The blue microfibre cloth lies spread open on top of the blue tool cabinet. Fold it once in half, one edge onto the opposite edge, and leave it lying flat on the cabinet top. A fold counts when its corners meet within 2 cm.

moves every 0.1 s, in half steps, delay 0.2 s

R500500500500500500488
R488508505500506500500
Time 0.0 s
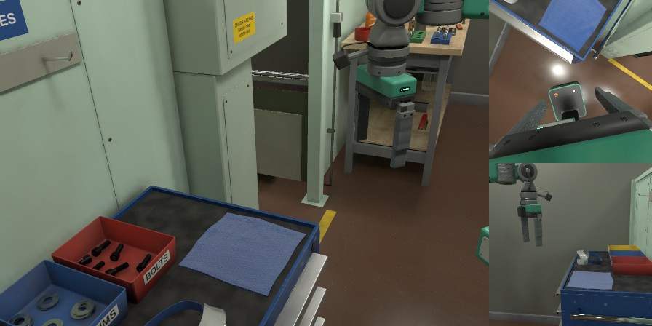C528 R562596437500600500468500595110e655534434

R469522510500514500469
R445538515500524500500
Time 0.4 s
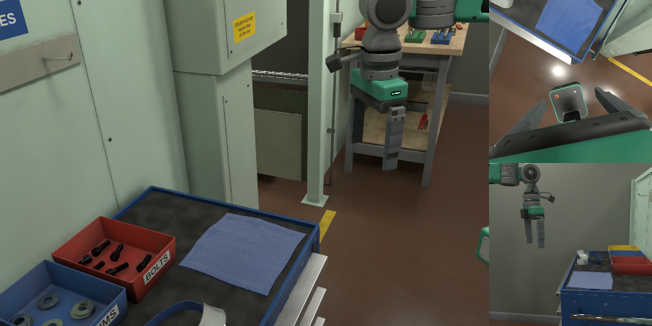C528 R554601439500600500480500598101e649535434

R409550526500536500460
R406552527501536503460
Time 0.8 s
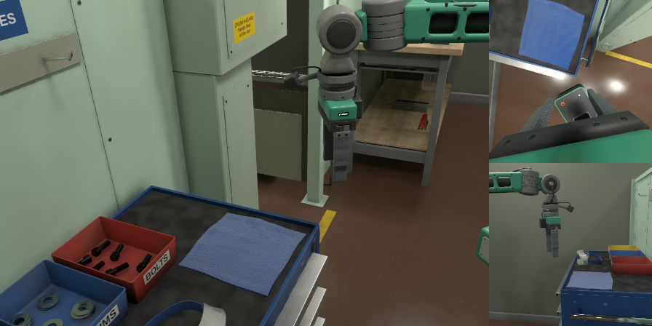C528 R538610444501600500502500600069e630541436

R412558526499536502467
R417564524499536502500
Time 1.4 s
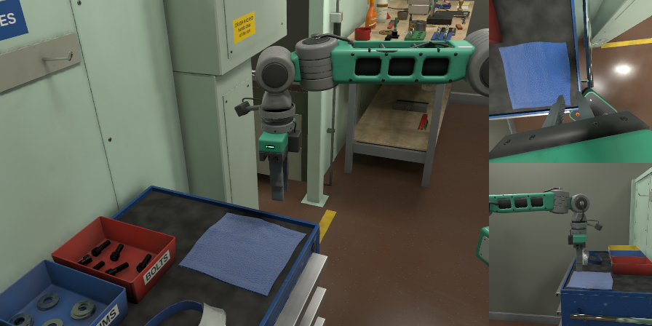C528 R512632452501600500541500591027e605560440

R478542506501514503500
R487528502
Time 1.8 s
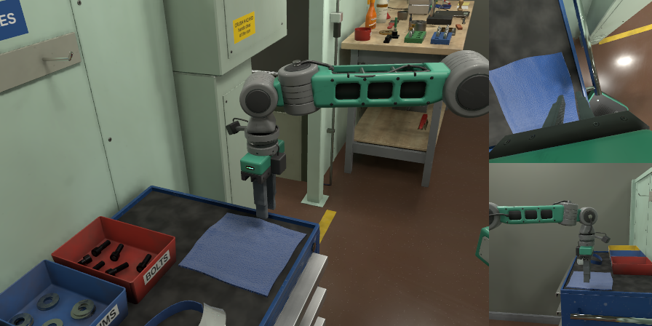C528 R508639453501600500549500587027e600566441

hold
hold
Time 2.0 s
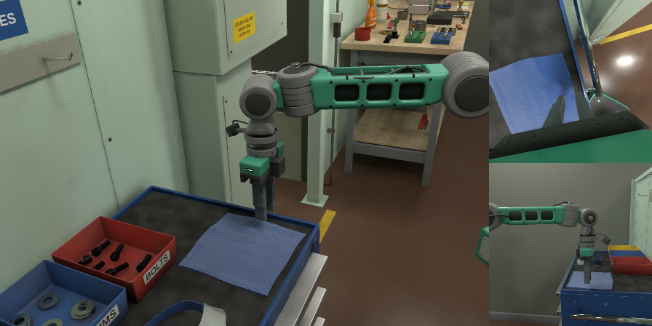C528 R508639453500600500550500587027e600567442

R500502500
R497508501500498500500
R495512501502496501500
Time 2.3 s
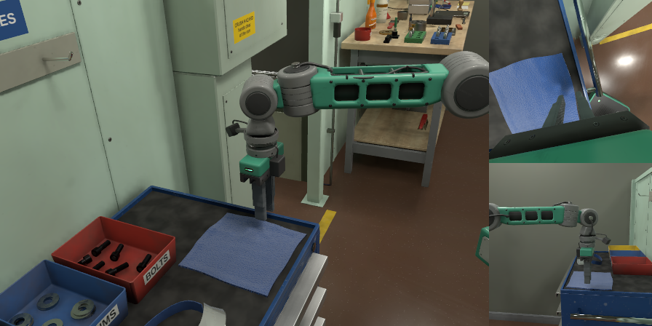C528 R508639453500600500550500587027e600566442

R495512501
R496510500500498500500
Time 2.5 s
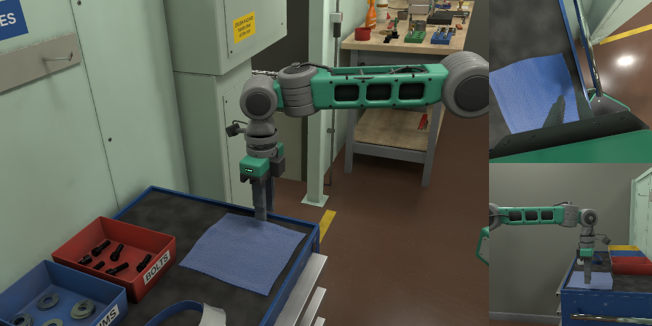C528 R508640453500600500549500587027e600567442

R497510501500498500500
R497512501
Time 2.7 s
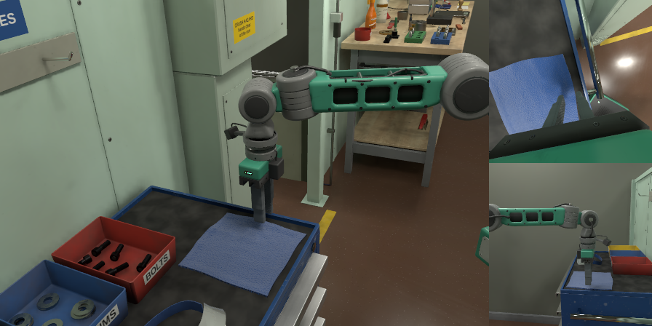C528 R507642453500600500548500588027e599568441

R498512499
R500512500
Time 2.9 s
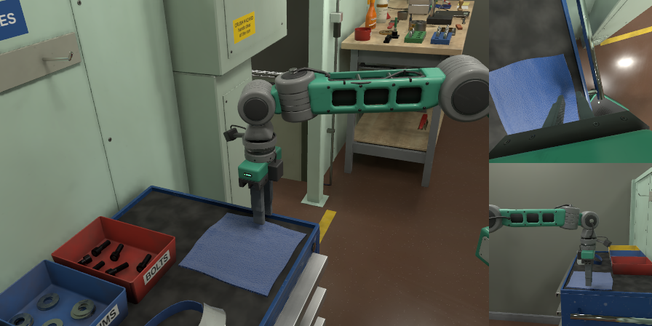C528 R507643453500600500547500588027e599568441

R500512500
R500512500
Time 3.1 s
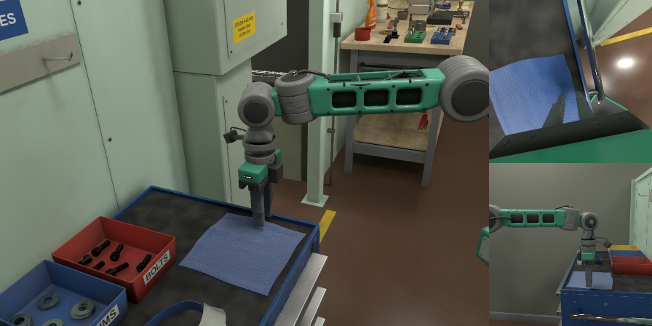C528 R506644453500600500547500588027e599569441

R500512500
R500512500
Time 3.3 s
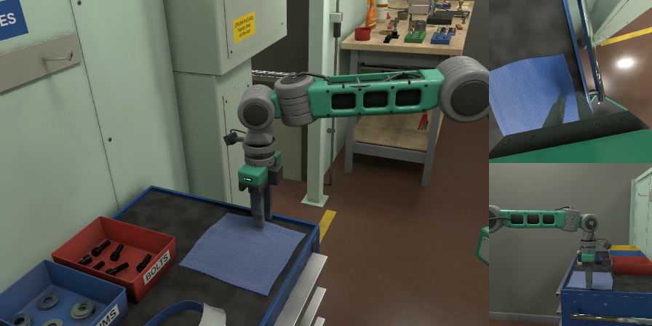C528 R506645453500600500547500588027e599569441

R500510500
R500512500
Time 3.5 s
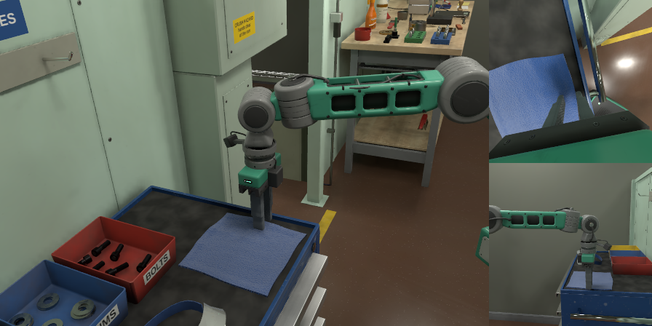C528 R506647453500600500547500588027e599569441

R500516500
R500500500
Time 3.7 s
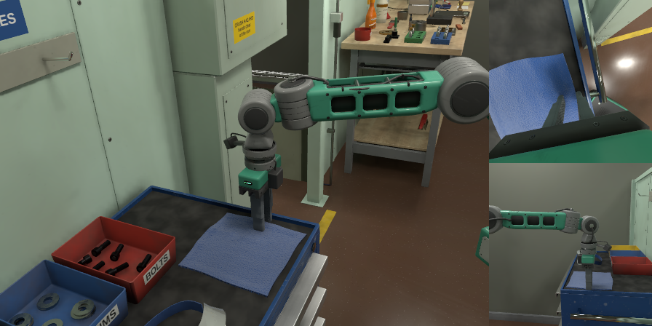C528 R506647453499600500547500588027e599569441

hold
hold
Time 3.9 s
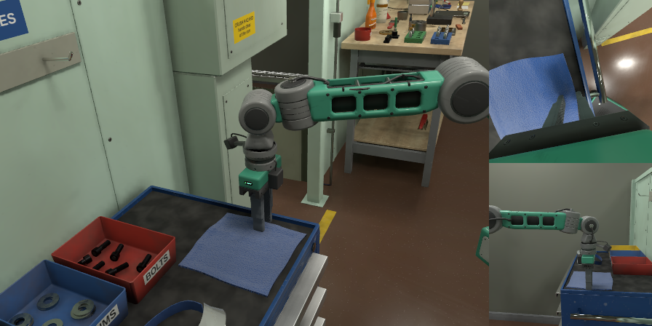C528 R506647453499600500547500588027e599569442

hold
hold
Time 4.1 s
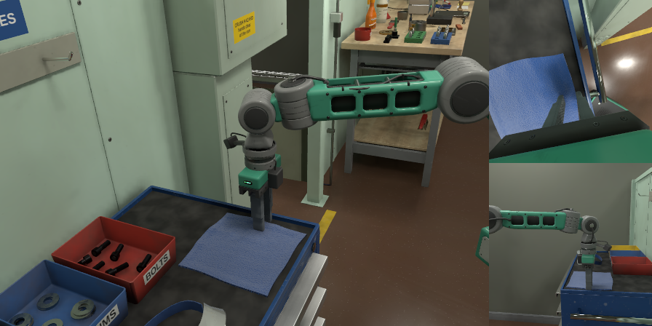C528 R506647453500600500547500588027e599569442

hold
hold
R500504500
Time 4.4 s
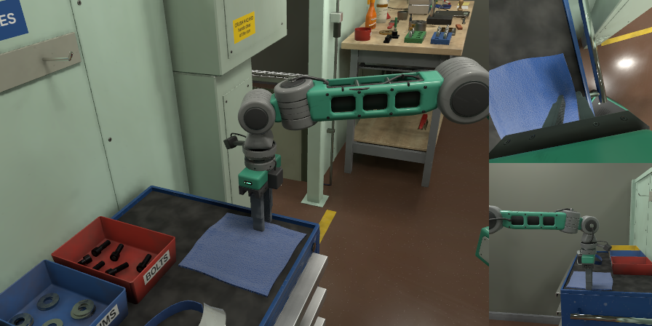C528 R506647453500600500547500588027e599569442

R500504500501500498494
R501506498
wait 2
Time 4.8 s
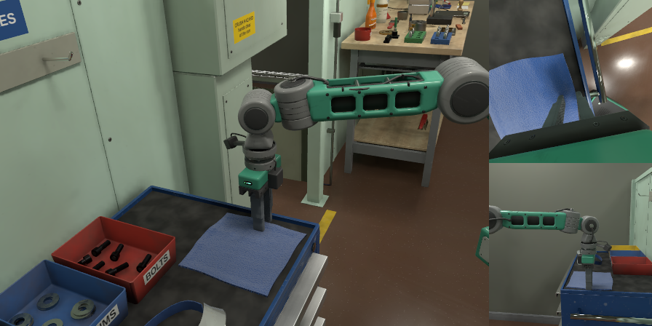C528 R506647453500600500547500588027e598569441

R500508500
hold
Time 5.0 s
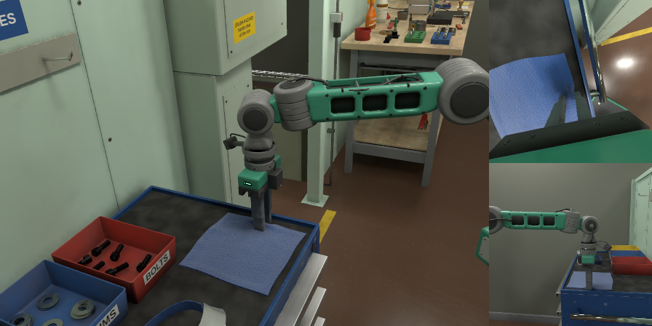C528 R506647453500600501547500588021e598569441

R500508500500500500495
hold
R499508497500500500495
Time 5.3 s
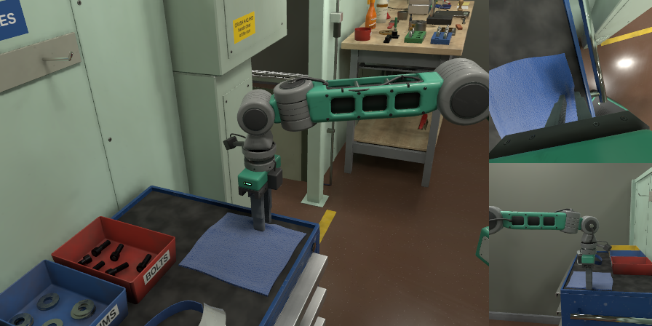C528 R506647453500600501547500588018e598569441

R499508495
R499508495501500498494
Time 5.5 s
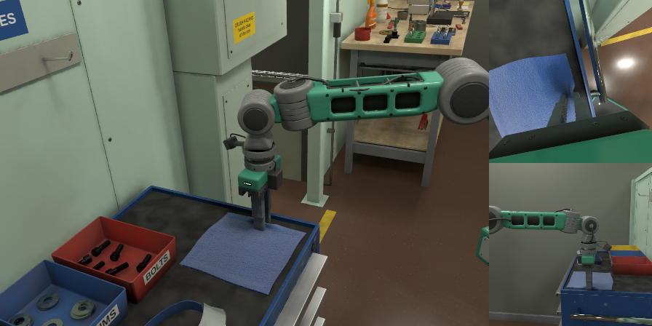C528 R506647453499600500547500588012e598569441

R497508494499498497494
R497508494
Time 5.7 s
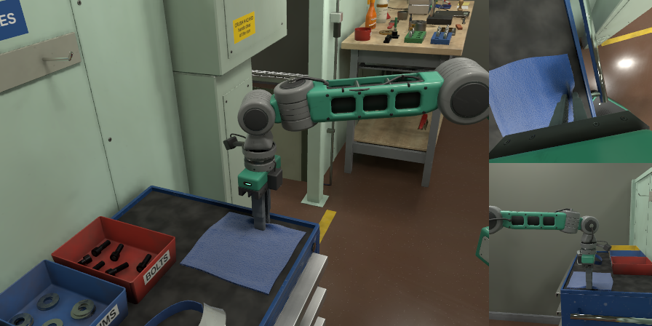C528 R506647452499600500547500588008e598570441

R497508494500500500500
R498508492
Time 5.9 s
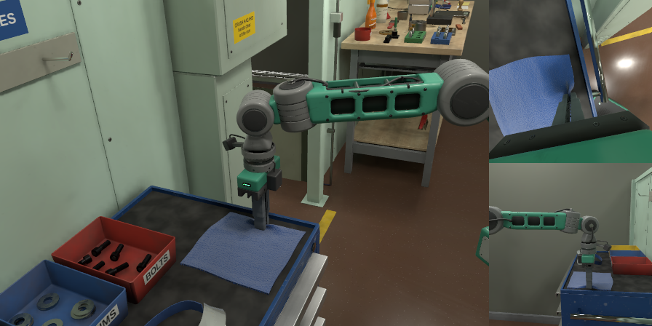C528 R506647452500600500547500588005e597570441

R499508495500500500490
hold
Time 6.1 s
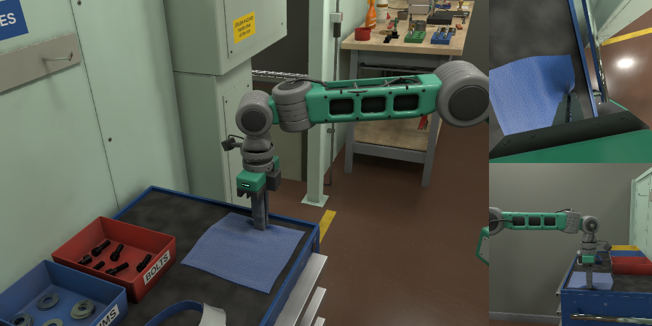C528 R505647451499600501547500588005e598570440

hold
hold
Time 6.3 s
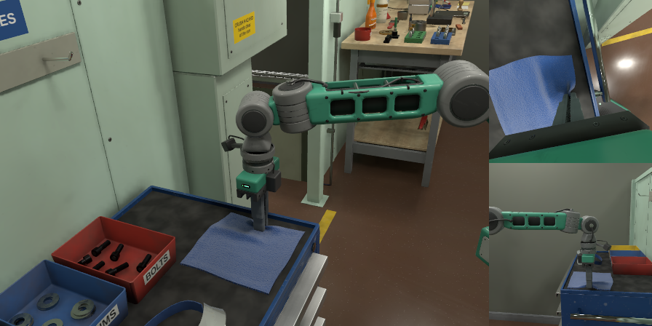C528 R505647451499600500547500588004e598570440

R490482481499500502500
R479460460498500508500
R466452442499500513500
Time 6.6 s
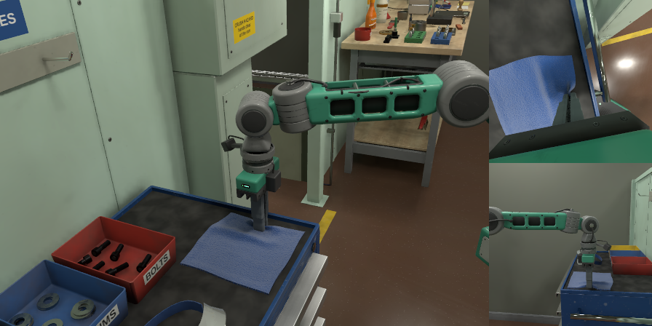C528 R505647451499600500547500588004e597570440

R462460433497500517500
R460474429497500517500
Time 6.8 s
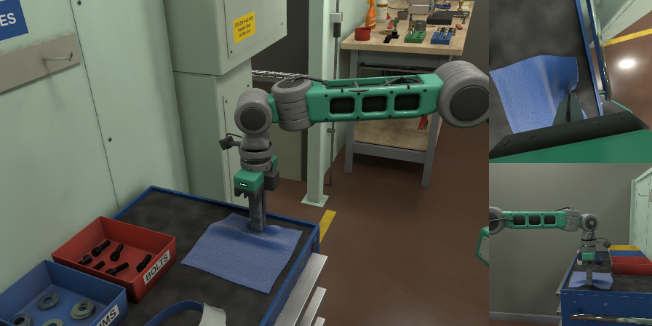C528 R502642446496600500547502588004e598569438

R459484426497500517500
R458496423497500517500
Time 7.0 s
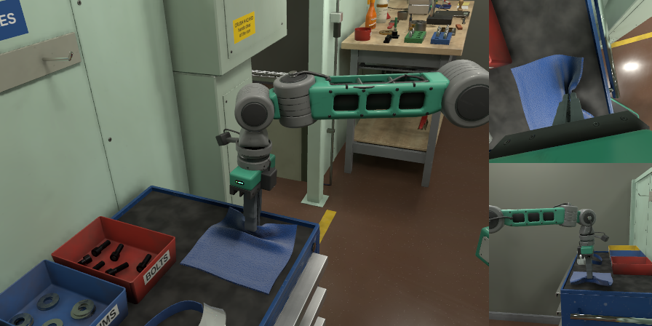C528 R498638438490600499547505588004e598569435

R459506426498500515500
R465516436498500512500
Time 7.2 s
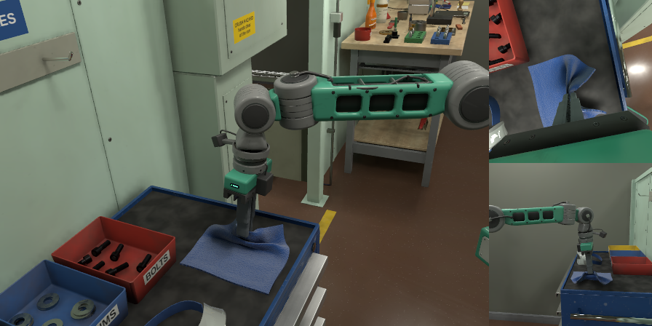C528 R494637431485599499547508588004e597569432

R472524447499500511500
R482528467
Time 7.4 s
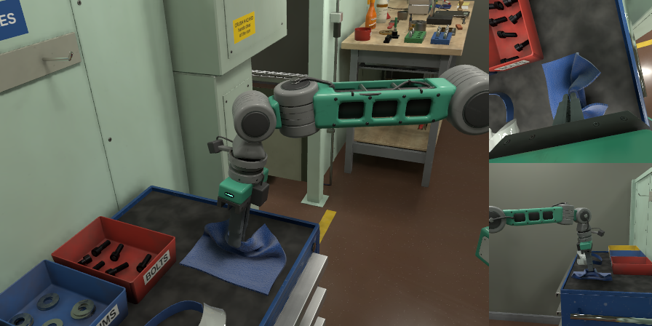C528 R490638423480598498546511588004e596571429

R489528480
R495518493
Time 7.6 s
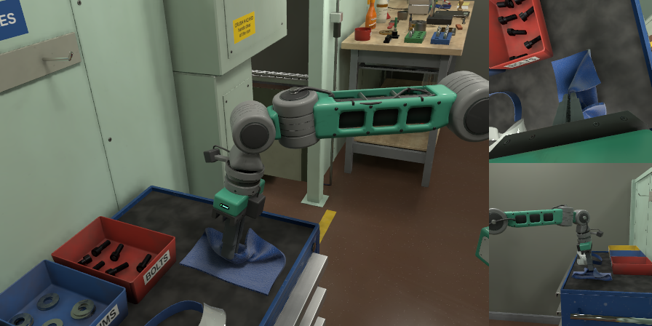C528 R488641418477597498546513588004e596572427

hold
hold
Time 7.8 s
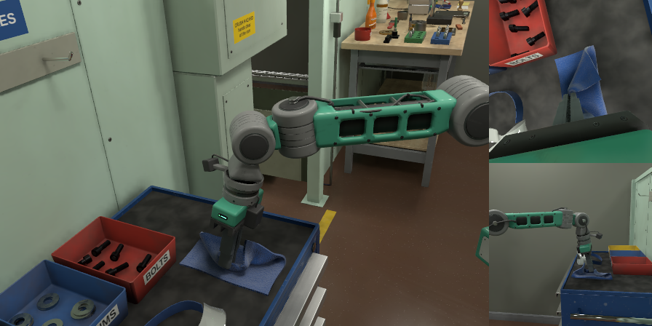C528 R487644417477597498546513588004e595574427

hold
hold
